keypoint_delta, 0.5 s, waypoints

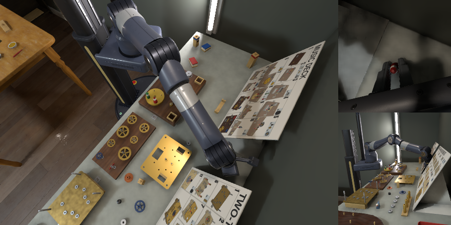R 196 704 103, 40 92 3, 8 -1 -100, 17. Base. Camera 720, -7 90 42, 100 8 0

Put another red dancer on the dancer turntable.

R491407506500501492499501507 B500500500
